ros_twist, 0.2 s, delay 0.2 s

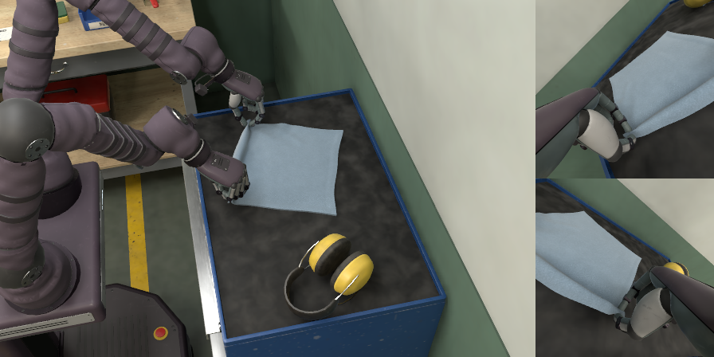R 506 -30 982, 0 0 -100, 94 -33 0, 0, tips 15 32 138, 16 50 138, 7 36 67, -9 35 58, -23 34 53. L 589 208 982, 0 0 -100, -94 33 0, 0, tips 16 -32 139, 16 -50 138, 7 -36 67, -9 -35 58, -22 -34 52. Camera 465 -958 2062, 9 66 -74, 98 -19 -5

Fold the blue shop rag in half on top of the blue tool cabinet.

right_twist: {linear: {x: 0.073, y: -0.026, z: 0.087}, angular: {x: 0.00, y: 0.00, z: 0.00}}
right_gripper: {position: 0.000}
right_thumb: {thumb_x: 0.000, thumb_y: 0.005, thumb_z: 0.002}
right_index: {index_x: -0.001, index_y: -0.006, index_z: 0.002}
right_middle: {middle_x: 0.000, middle_y: 0.000, middle_z: 0.000}
right_ring: {ring_x: 0.000, ring_y: 0.000, ring_z: 0.000}
right_little: {little_x: 0.000, little_y: 0.000, little_z: 0.000}
left_twist: {linear: {x: 0.073, y: -0.023, z: 0.090}, angular: {x: 0.00, y: 0.00, z: 0.00}}
left_gripper: {position: 0.000}
left_thumb: {thumb_x: 0.000, thumb_y: 0.000, thumb_z: 0.000}
left_index: {index_x: 0.000, index_y: 0.000, index_z: 0.000}
left_middle: {middle_x: 0.000, middle_y: 0.000, middle_z: 0.000}
left_ring: {ring_x: 0.000, ring_y: 0.000, ring_z: 0.000}
left_little: {little_x: 0.001, little_y: -0.005, little_z: 0.001}
